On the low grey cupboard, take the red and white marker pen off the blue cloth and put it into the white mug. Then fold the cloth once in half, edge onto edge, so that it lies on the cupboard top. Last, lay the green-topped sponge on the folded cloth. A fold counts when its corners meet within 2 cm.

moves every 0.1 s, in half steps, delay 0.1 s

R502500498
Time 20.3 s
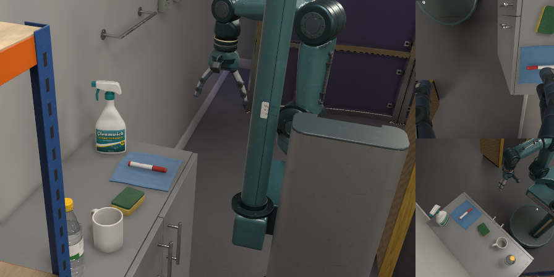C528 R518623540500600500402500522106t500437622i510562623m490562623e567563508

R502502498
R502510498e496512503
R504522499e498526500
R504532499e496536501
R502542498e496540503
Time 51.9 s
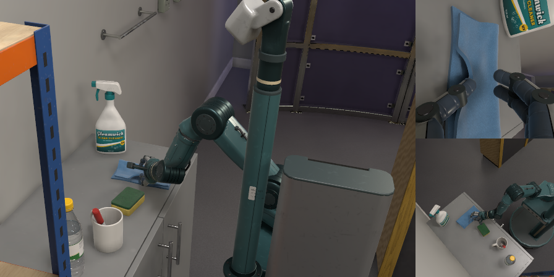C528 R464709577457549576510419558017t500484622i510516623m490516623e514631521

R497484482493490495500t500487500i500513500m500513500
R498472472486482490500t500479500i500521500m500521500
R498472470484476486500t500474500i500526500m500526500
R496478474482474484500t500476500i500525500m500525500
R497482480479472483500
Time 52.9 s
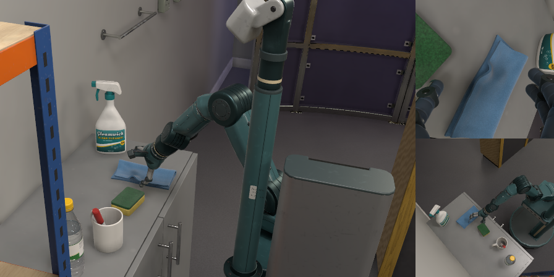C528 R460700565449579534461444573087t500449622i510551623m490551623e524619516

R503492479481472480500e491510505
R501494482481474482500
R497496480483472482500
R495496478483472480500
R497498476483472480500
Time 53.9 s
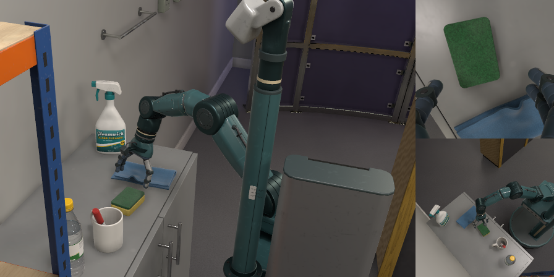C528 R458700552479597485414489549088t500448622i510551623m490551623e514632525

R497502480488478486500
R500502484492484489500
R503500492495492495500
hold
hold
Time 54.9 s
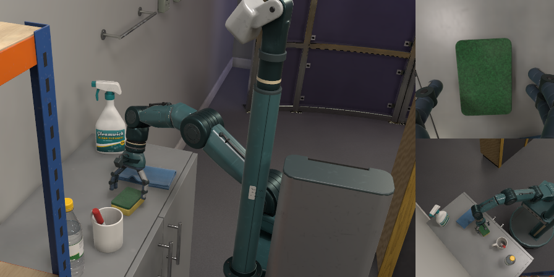C528 R456711547489596473408500539088t500448622i510551623m490551623e508643528

R504538497
R502522498
hold
hold
Rt500505500i500496500m500496500
R504498499t500513500i500488500m500488500
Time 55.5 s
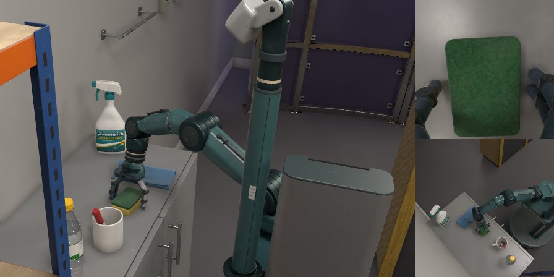C528 R456717547489596474408500539088t500448622i510551623m490551623e507645529

Rt500512500m500488500
Ri500488500m500488500
Rt500504500i500495500m500495500
Rt500503500i500495500m500495500
Rt500506500i500495500m500495500
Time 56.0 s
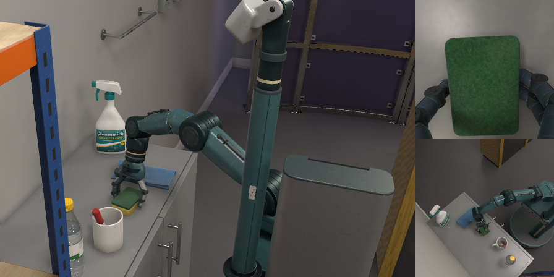C528 R456716547489596474408500539063t500460622i510538623m490538623e507645529

Rt500498500i500497500m500497500
Rt500503500i500494500m500494500
Rt500507499i500491499m500491499
Rt500509499i500491499m500491499
Rt500509499i500491499m500491499
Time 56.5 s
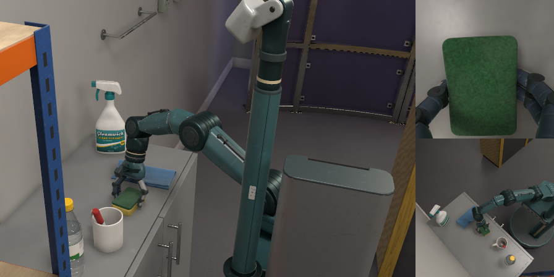C528 R456716547489596474408500539055t500462622i510532623m490532623e507645529

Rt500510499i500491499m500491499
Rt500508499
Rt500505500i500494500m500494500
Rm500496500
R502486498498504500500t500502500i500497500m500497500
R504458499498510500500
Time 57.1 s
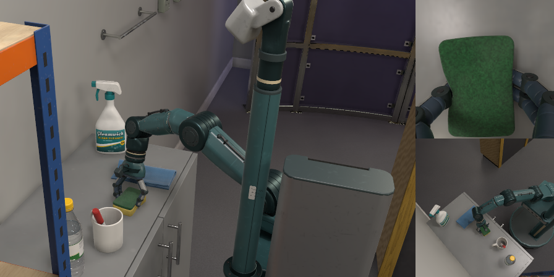C528 R456716547489596473408500540048t500465622i510528623m490528623e508644529

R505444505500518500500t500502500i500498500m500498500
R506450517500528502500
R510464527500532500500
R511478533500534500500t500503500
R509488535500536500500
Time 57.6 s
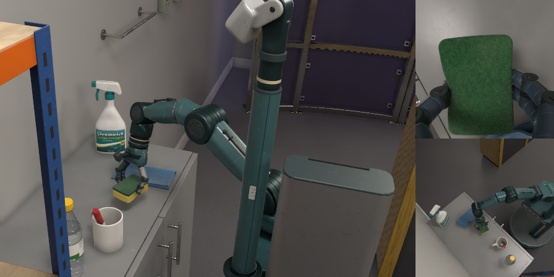C528 R457705552483596476420500560050t500464622i510529624m490528624e512638529

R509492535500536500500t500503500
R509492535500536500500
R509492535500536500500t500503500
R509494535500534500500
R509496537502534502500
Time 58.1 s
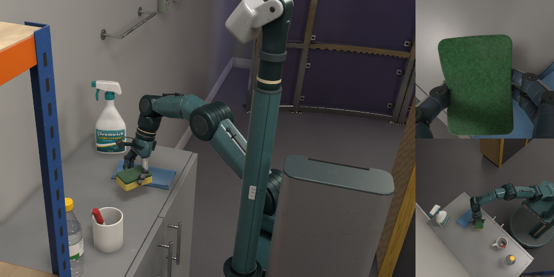C528 R458703562476596483445501583051t500463622i510529624m490528624e515639533

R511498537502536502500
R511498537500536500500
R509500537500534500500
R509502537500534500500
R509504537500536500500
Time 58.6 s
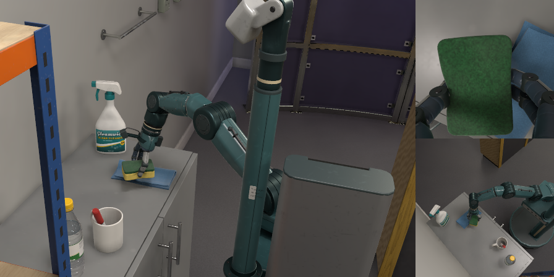C528 R460703573472596493476500597051t500463622i510529624m490528624e516640536

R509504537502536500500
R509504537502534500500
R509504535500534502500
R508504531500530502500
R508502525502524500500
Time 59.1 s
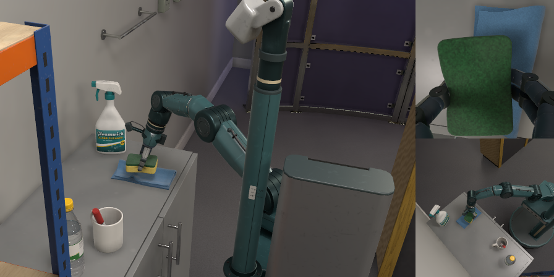C528 R462704584470595502509500600051t500463622i510529624m490528624e517644540

R504502514502516500500
R503498504
hold
hold
hold
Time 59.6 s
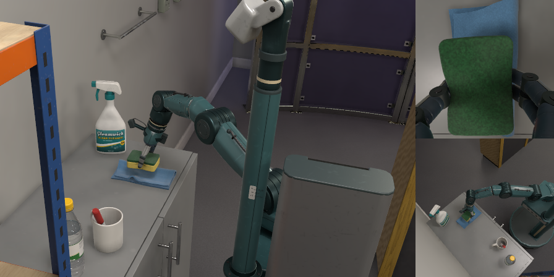C528 R463705588471596506518500598051t500463622i510529624m490528624e517646540

hold
hold
R503500494
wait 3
R504510499
R504520499
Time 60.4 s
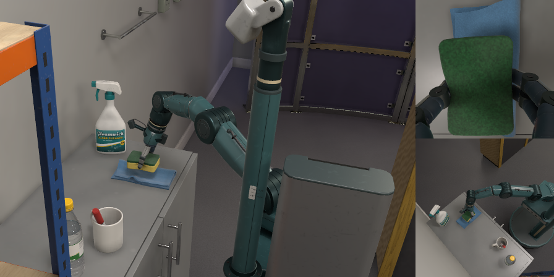C528 R463705587471595506518499598051t500463622i510529624m490528624e517646540

R502524500e488526504
R502526500
R502526500500500500500
R504522501t500503500i500498500m500498500
R504512499t500499500i500503500m500503500
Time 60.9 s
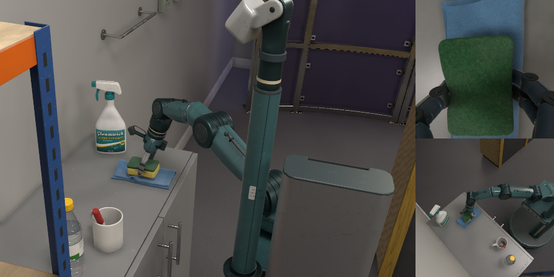C528 R463712588471596505518500598051t500463622i510529624m490529624e516650541

Rt500493500i500512500m500512500
Rt500490500i500517500m500517500
Rt500491500i500516499m500516499
Ri500510499m500510499
Ri500504499m500504499
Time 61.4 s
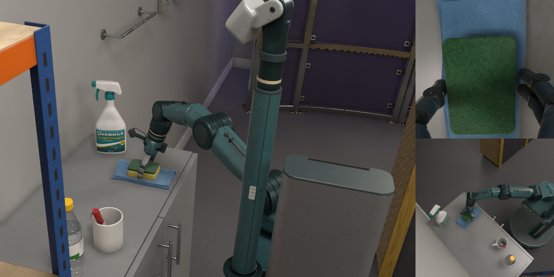C528 R463713588471596505518500598078t500453622i510545624m490545624e516650541

hold
hold
hold
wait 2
R505470495
R507442491
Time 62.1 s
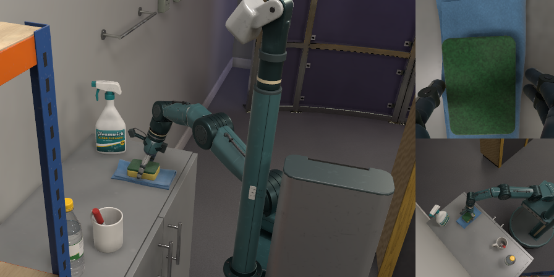C528 R463713588471596505518500598082t500451622i510548623m490548623e516649541

R516432484
R525432474
R539432462
R550434451
R555434446
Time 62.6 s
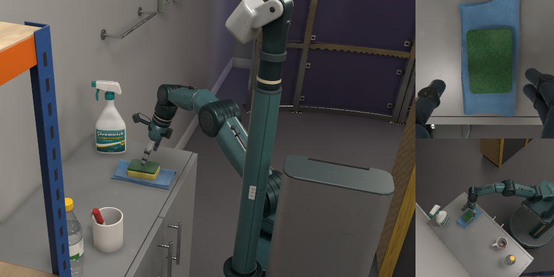C528 R469694582471595506518500598082t500451622i510548623m490548623e523631531

R555438446
R546450455
R534464469
R518482483
hold
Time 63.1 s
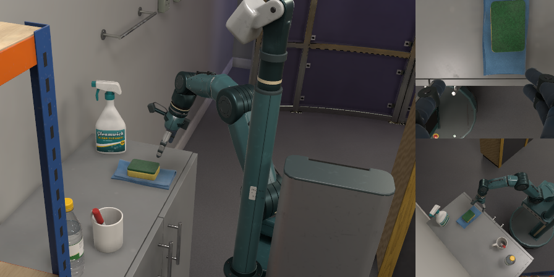C528 R480681571471595506518499598082t500451622i510548623m490548623e530619521

hold
hold
hold
R502498500
R502498502
hold
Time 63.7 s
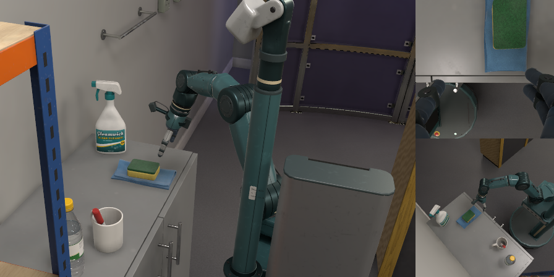C528 R481681571471596506518500598082t500451622i510548623m490548623e530619521

hold
hold
hold
hold
hold
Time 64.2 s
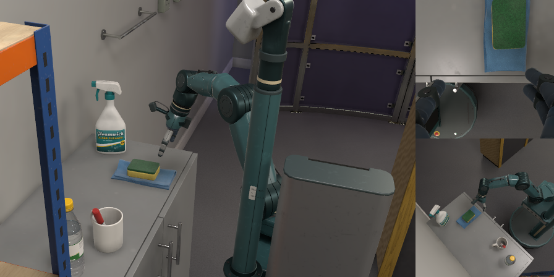C528 R481681571471596506518500598082t500451622i510548623m490548623e530619521

hold
hold
hold
hold
hold
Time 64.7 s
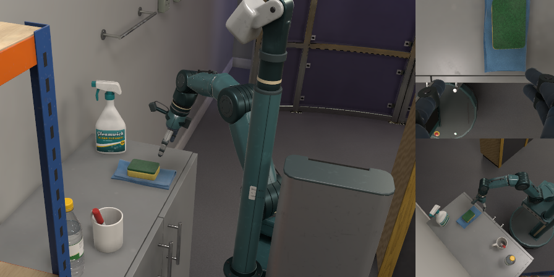C528 R481681571471596506518500598082t500451622i510548623m490548623e530619521

done
